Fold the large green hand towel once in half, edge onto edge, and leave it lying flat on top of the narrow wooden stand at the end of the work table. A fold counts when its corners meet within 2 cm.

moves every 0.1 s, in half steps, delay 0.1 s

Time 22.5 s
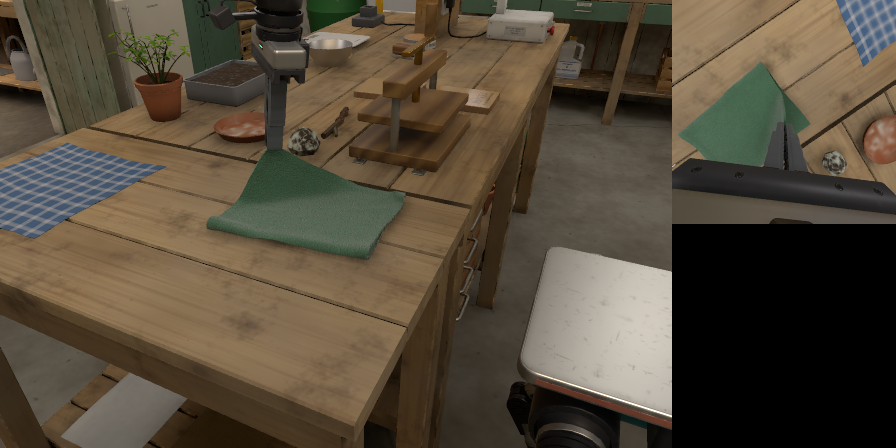C532 R472585445487599505464491593003e561484422

R500500500
hold
R500500500
R499492506
R498486514
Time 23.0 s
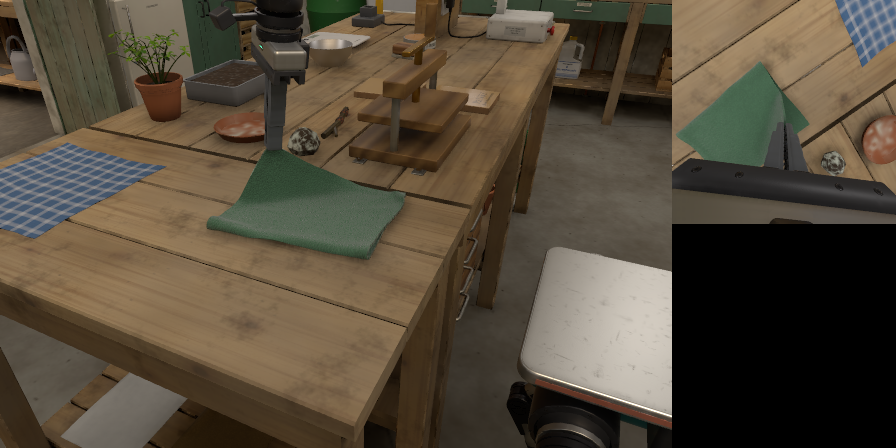C532 R472585445487599506464490593003e561484422

R494480526
R490484539501498502500
R490504544
R489528547500496503500
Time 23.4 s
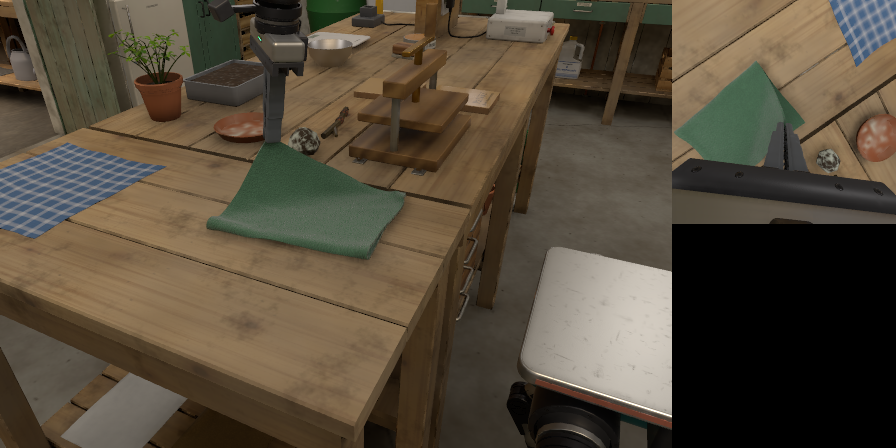C532 R471583449487599506463489592003e561485423

R490550541
R490562539501498504500
R493568532502498503500
R494568526502498503500
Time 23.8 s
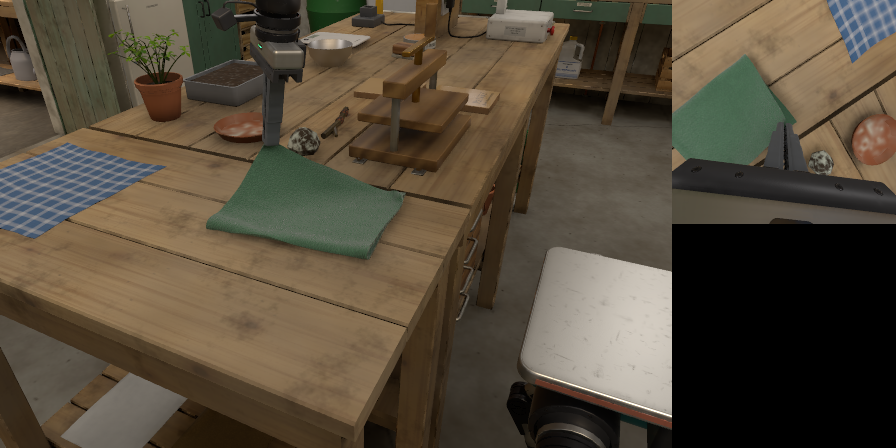C532 R470589456486599505462489592003e560492427

R495558518
R496542512501498502500
R497524507
hold
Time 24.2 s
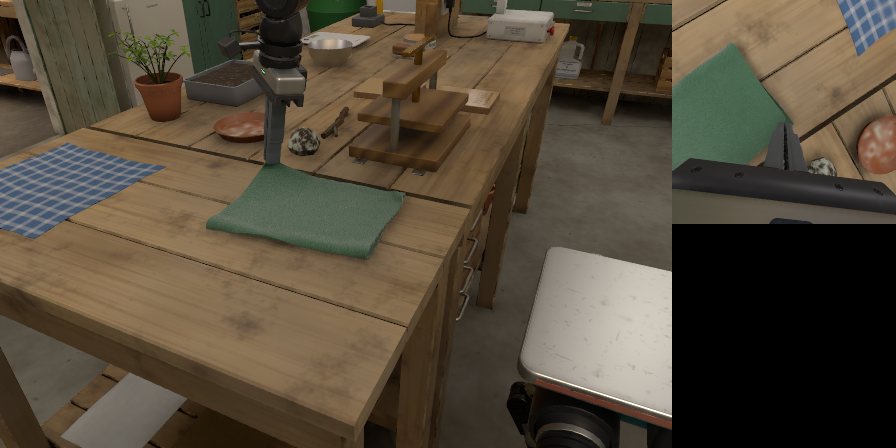C532 R469599459484599506461488591003e559499429

hold
R500500500
hold
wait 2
R500508503
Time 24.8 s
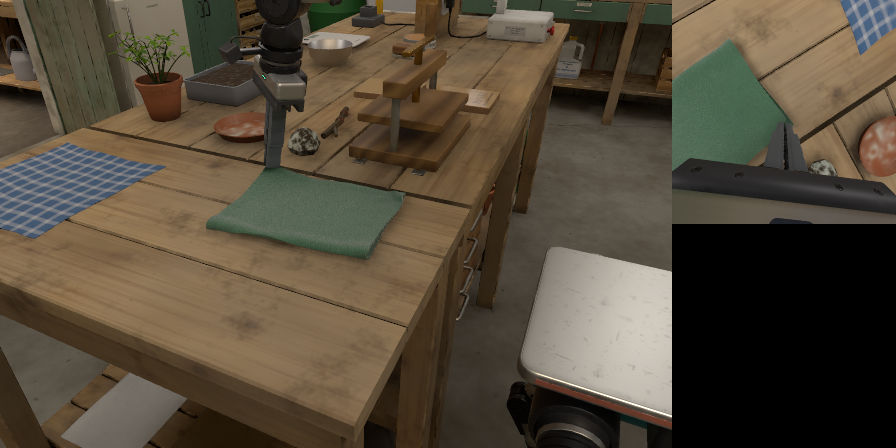C532 R469600460484599506461488591003e559500429

R501514504
R501514504
R500508503500500500511
hold
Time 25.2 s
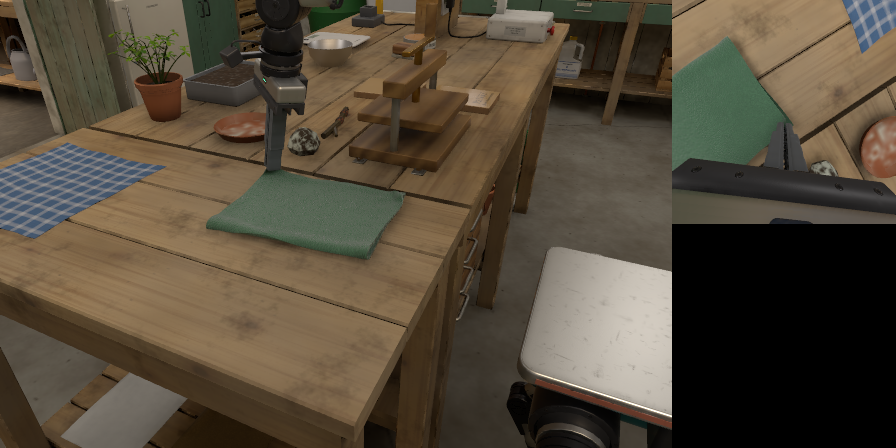C532 R469602460484599506461488591003e558501429

hold
hold
R500500500500500500518
R497498507
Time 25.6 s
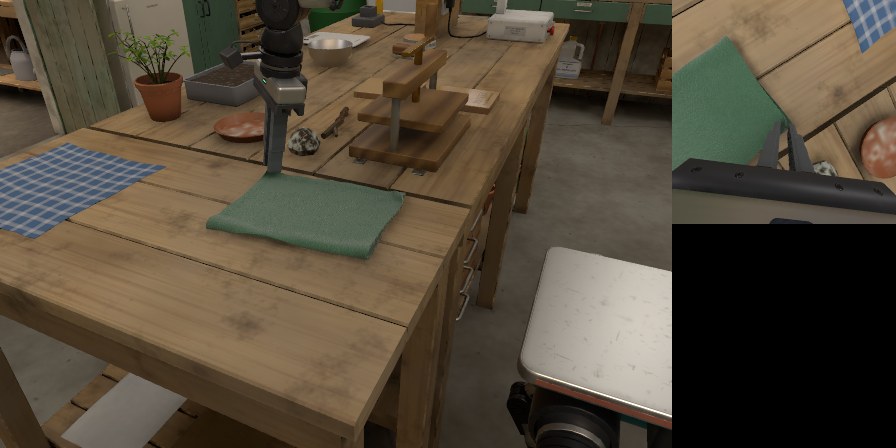C532 R469602460484599506461488591024e558502429

R494494516500500500514
R493486522
R495480521
R501474512500502500500
